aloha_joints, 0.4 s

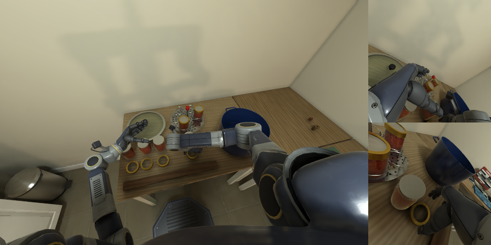R joints 23 53 -105 86 35 -108 150, 407 -143 62, 0 0 -100, 21 -98 0, 87, tips 15 -4 124, 23 98 125, 6 98 125, -10 40 66, -21 39 59. L joints 7 2 10 90 86 -68 1, 480 90 235, 3 -100 -7, -100 -3 0, 96, tips 15 12 123, 21 -105 124, 4 -106 125, -13 -107 121, -28 -103 103. Torso joints 688. Base. Camera 106 -18 742, 60 -14 -79, -23 -97 0
[0.125, 0.033, 0.172, 1.564, 1.495, -1.189, 0.009, 1.00, 0.015, 0.012, 0.123, 0.021, -0.105, 0.124, 0.004, -0.106, 0.125, -0.013, -0.107, 0.121, -0.028, -0.103, 0.103, 0.396, 0.921, -1.826, 1.504, 0.602, -1.893, 2.626, 0.91, 0.015, -0.004, 0.124, 0.023, 0.098, 0.125, 0.006, 0.098, 0.125, -0.010, 0.040, 0.066, -0.021, 0.039, 0.059, 0.688, 0.000, 0.000, 0.000]

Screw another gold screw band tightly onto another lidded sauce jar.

[0.125, 0.033, 0.172, 1.565, 1.495, -1.189, 0.009, 1.00, 0.015, 0.012, 0.123, 0.021, -0.106, 0.124, 0.004, -0.106, 0.125, -0.013, -0.107, 0.121, -0.028, -0.105, 0.102, 0.394, 0.914, -1.830, 1.489, 0.596, -1.879, 2.623, 0.91, 0.015, -0.004, 0.124, 0.023, 0.098, 0.125, 0.006, 0.098, 0.125, -0.010, 0.040, 0.066, -0.021, 0.039, 0.059, 0.688, 0.000, 0.000, 0.000]
